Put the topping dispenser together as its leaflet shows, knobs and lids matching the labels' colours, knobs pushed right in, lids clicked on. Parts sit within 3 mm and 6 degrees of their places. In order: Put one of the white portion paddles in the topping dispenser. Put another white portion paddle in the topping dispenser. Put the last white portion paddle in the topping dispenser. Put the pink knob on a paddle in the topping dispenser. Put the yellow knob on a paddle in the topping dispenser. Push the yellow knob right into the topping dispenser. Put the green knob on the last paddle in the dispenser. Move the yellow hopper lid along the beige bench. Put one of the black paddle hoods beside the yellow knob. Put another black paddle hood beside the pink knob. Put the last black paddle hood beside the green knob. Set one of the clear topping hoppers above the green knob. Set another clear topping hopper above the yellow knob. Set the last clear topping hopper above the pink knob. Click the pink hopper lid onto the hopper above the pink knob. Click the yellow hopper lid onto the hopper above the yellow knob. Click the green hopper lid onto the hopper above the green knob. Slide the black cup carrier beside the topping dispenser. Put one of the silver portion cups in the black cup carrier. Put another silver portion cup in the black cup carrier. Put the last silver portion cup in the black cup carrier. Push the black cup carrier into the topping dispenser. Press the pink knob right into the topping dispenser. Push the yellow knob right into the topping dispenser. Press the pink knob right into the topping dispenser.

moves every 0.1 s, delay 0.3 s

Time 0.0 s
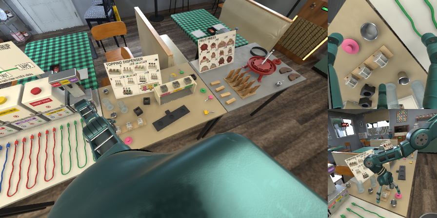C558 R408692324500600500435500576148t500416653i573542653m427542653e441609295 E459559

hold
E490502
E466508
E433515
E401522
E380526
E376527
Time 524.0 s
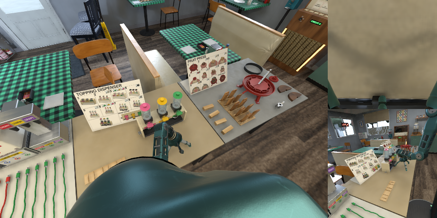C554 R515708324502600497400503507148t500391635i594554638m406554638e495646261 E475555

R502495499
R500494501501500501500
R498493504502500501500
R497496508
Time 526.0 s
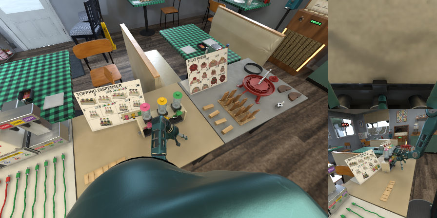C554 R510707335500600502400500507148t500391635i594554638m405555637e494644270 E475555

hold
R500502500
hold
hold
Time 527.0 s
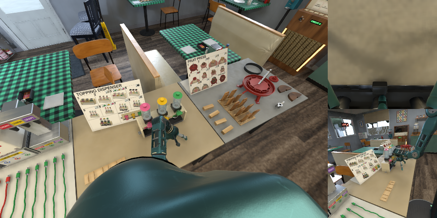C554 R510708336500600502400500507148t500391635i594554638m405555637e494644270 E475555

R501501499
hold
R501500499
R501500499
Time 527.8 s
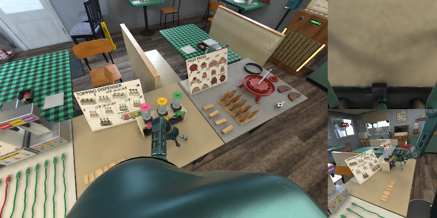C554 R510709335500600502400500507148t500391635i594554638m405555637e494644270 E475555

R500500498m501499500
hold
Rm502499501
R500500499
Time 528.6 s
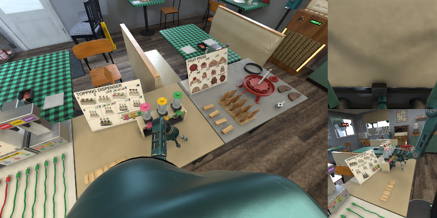C554 R511709334500600502400500507148t500391635i594554638m406554637e494645269 E475555

R500500500500500500500
R500499500
R500498501
R499497502
R499497502
R499496502
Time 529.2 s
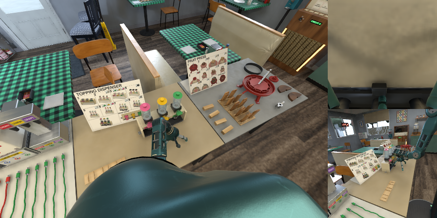C554 R511709334499600502400499507148t500391635i594554638m406554637e494645268 E475555

R499494500
R500492497499500500500m499501499
R502493494
R503495491499500500500
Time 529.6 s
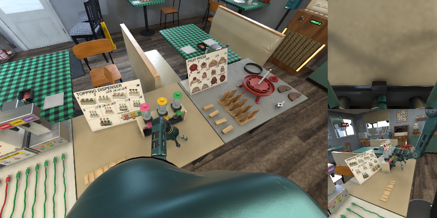C554 R510707335500600502400499507148t500391635i594554638m406554638e494644269 E475555

R504497487498500499500
R506499485
R506499485499500499500
R506499485498500499500
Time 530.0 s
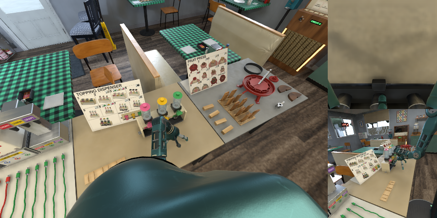C554 R511705332500600501400500507148t500391635i594554638m406554638e494645267 E475555

R506499487
R506500488
R505502491499500500500
R505504493
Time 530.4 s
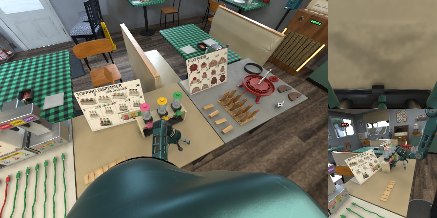C554 R514704325501600498400501507148t500391635i594554638m406554638e495646261 E475555

R504506494499500499500
R503506495
R502505497
R502504498
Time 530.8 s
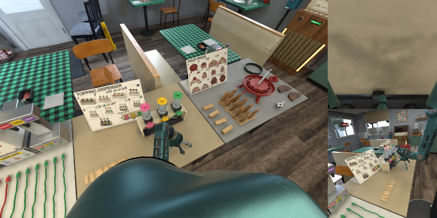C554 R516705322501600497400501507148t500391635i594554638m406554638e495647259 E475555

R501504500
R500504501
R499503502
hold
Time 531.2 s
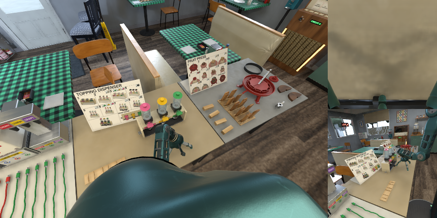C554 R517707320502600497400502507148t500391635i594554638m406554638e495647257 E475555

R499501502
R499501502
R499500502
R499500502
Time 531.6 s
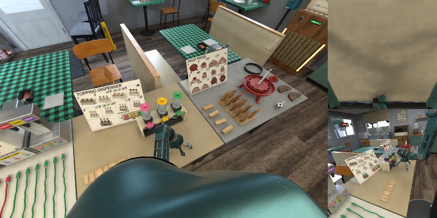C554 R517708320502600497400502507148t500391635i594554638m406554638e495647258 E475555

R498500502
hold
hold
hold
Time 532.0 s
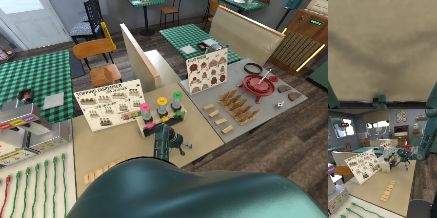C554 R516708321502600497400502507148t500391635i594554638m406554638e495647259 E475555

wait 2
R500500501
hold
R499500501
hold
R499500501
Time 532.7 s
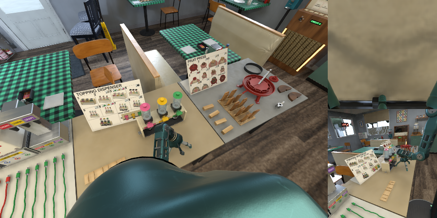C554 R516708322502600497400502507148t500391635i594554638m406554638e495647259 E475555

hold
R499500501
R499501502
hold
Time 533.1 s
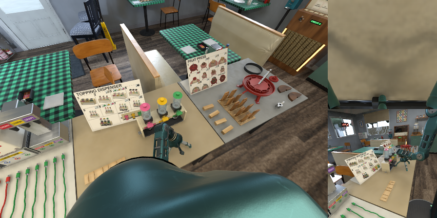C554 R516708322502600497400502507148t500391635i594554638m406554638e495647260 E475555

R499500501
R499500501
hold
R500500501
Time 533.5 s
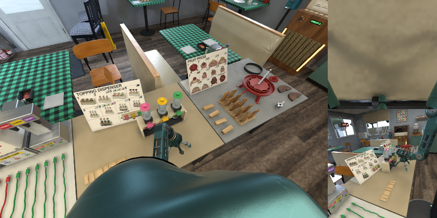C554 R515709323502600497400502507148t500391635i594554638m406554638e495646260 E475555

hold
R500499501
hold
Rm498501499
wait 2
Rm498501498
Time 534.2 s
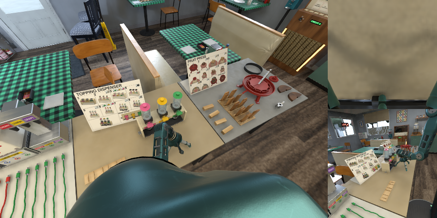C554 R515709323502600497400502507148t500391635i594554638m406554638e495646261 E475555

hold
hold
R500500501
Rm498501498
Rm498501498
R499500501m498501498
Rm497502498
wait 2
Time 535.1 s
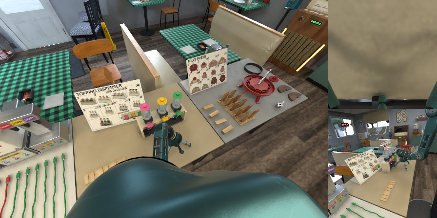C554 R515709324502600497400502507148t500391635i594554638m406554638e495646261 E475555

hold
R500499500
R501498499m499501498
R502497498
R503496498m500500499
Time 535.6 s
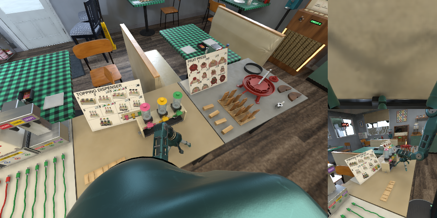C554 R515709324502600497400502507148t500391635i594554638m404555637e495646261 E475555

R503495498501500501500m501500500
R501494500502500501500
R499493504502500501500
R498494507
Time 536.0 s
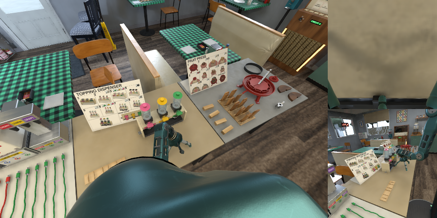C554 R516707323502600497400502507148t500391635i594554638m405555637e495646260 E475555

R497497510501500501500
R495500511
R494501512501500500500
R495502512501500500500
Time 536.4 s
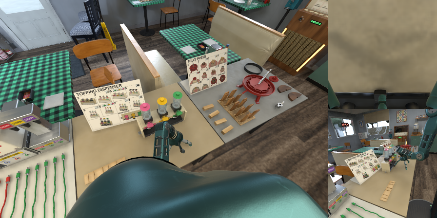C554 R515705325501600500400501507148t500391635i594554638m407554638e495646261 E475555

R495503512
R495502512501500501500
R496502510
R497502508501500500500
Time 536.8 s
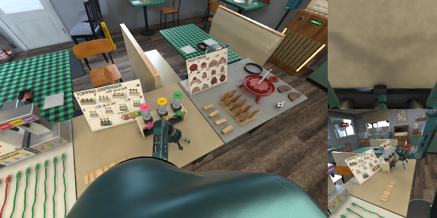C554 R513705329500600501400500507148t500391635i594554638m407554638e495646265 E475555

R498502505
R499502503
R499501503
R499501503
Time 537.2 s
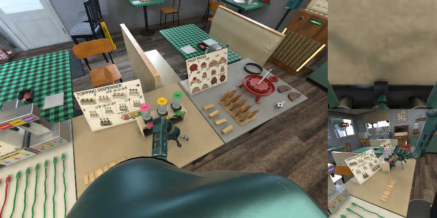C554 R511706334500600502400499507148t500391635i594554638m407554638e494644269 E475555

R499502503
hold
R499502500
hold
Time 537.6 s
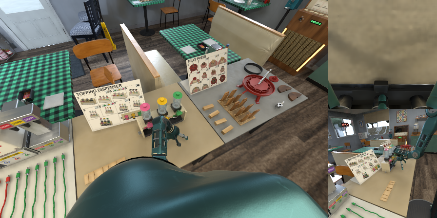C554 R511707335500600502400499507148t500391635i594554638m407554638e494644270 E475555

R500502500
R501502500
R501502500
hold
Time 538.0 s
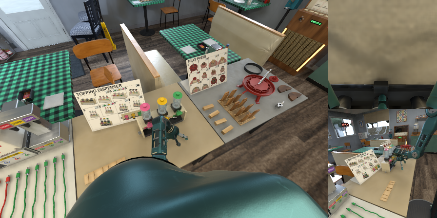C554 R511708336500600502400499507148t500391635i594554638m407554638e494644270 E475555

R500501499
Rm498501499
R501501499
Rm498501499
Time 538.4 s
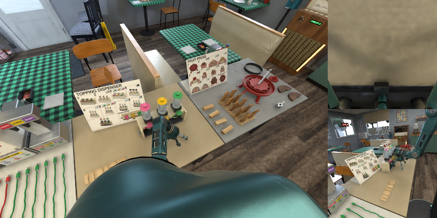C554 R511708336499600502400499507148t500391635i594554638m407554638e494644270 E475555

Rm500500499
Rm501500500
R500500500
hold
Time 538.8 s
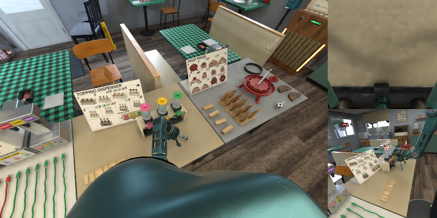C554 R511709336499600502400499507148t500391635i594554638m406554638e494644270 E475555

R501500498
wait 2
Rm499501499
R500501500
hold
